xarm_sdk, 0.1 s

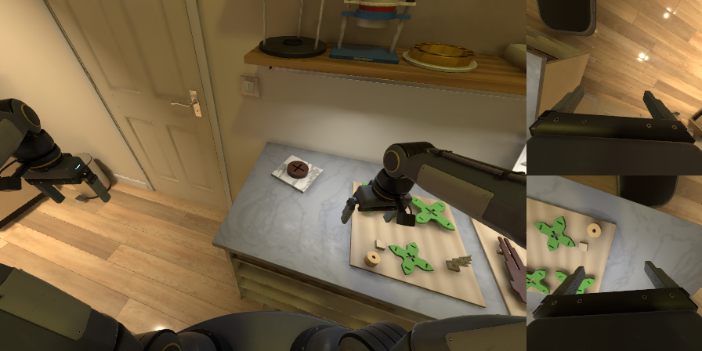R 359 -294 1037, 6 0 -100, -1 100 0, 110. L 399 463 1103, 0 0 -100, 0 100 0, 110. Base. Camera 53 -2 1521, 70 -2 -71, -3 -100 0
right.set_servo_cartesian([359.5, -294.5, 1037.0, -179.9, 3.2, -179.7])
right.set_gripper_position(850)
left.set_servo_cartesian([399.0, 462.5, 1102.6, 180.0, -0.1, 180.0])
left.set_gripper_position(850)
base.move(0.0, 0.0, 0.0)

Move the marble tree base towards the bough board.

right.set_servo_cartesian([399.5, -278.2, 1028.3, -180.3, 6.6, -179.7])
left.set_servo_cartesian([399.3, 462.6, 1102.5, 180.0, -0.1, 180.0])
base.move(0.0, 0.1, 0.0)
